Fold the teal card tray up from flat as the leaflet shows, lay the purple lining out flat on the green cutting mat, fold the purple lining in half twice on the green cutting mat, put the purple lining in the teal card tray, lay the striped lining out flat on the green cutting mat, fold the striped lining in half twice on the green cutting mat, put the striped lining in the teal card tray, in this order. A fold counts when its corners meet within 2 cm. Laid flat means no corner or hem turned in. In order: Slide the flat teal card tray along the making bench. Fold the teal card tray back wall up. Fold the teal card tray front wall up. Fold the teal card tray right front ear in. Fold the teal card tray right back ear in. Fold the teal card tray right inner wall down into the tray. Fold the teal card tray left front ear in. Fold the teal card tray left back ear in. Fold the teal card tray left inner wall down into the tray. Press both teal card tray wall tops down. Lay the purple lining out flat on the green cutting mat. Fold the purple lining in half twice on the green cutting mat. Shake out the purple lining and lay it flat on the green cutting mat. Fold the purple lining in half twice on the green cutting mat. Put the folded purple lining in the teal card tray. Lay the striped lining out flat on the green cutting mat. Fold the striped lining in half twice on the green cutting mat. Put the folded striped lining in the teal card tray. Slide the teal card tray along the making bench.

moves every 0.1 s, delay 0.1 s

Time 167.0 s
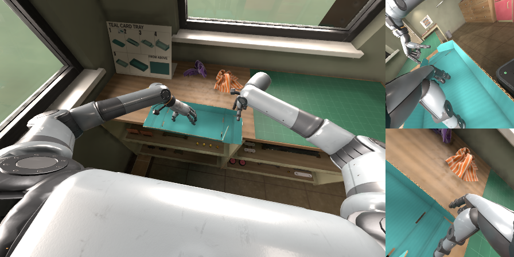C560 R562644356494593463516537591070t517487622i529605624m506544575r487540567e607581274 L488654350504600499401504512096t517511621i529394623m506393625r482393621e403583297 E510560

Lm500514502
hold
hold
hold
Lm500514503
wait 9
R501504498e505497497
R501505493
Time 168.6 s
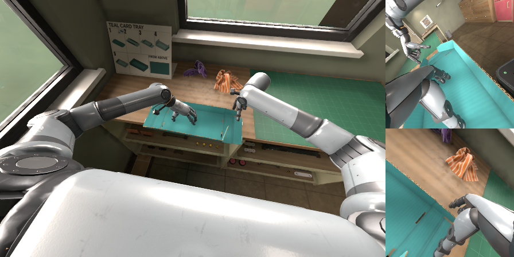C560 R562644356494593463516537591070t517487622i529605624m506544575r487540567e607581274 L488654350504600499401504512096t517511621i529394623m506393624r482393621e403583298 E510560

R501503489
R500500488
R497498487 Lm500514504
R495498486
R492498486
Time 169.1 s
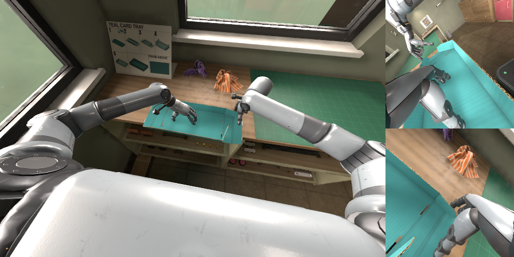C560 R562644349495593464516537592070t517487622i529605624m506544575r487540567e611580270 L488653350504600499401504512096t517511621i529394623m506393624r482393621e403583298 E510560

R489499486 Lm500514503
R487499489
R485499491
R482500493
R481500495
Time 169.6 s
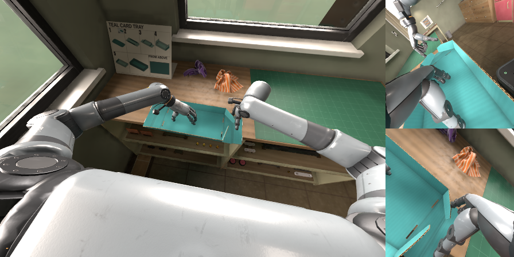C560 R556642341495593464516537592070t517487622i529606624m506544575r487540567e613581267 L488653350504600500401504512096t517511621i529394623m506393625r482393621e403583297 E510560

R481500499 Lm500514502
R481500503
R481502505
R482502507 Lm500513502
R484502509
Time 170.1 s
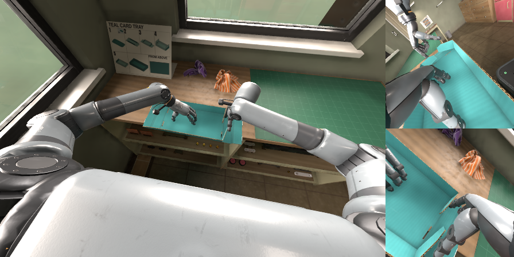C560 R546642339494593463516537591070t517487622i529605624m506544575r487540567e609583270 L488653350504600499401504512096t517511621i529394623m506393625r482393621e403583298 E510560

R486502510
R488503510
R490503511
R492503511
R494503510
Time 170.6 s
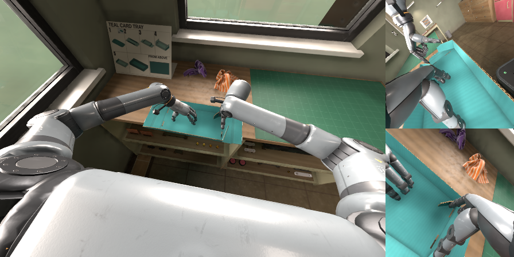C560 R539642343495593463516537591070t517487622i529605624m506544575r487540567e604585275 L488653350504600500401504512096t517511621i529394623m506393624r482393621e403583298 E510560

Ri500501500
Lm500513503
hold
hold
Ri500502499
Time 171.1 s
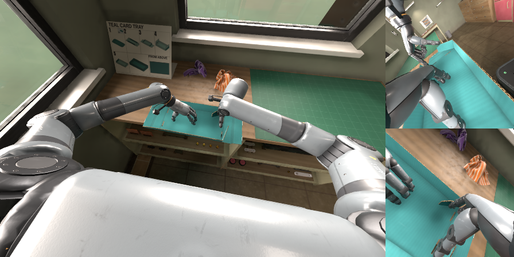C560 R538642344495593463516537591070t517487622i529604624m506544575r487540567e602585277 L488653350504600500401504512096t517511621i529394623m506393624r482393621e403583298 E510560

Ri500503499
hold
Lt498497501
Ri500503499
hold
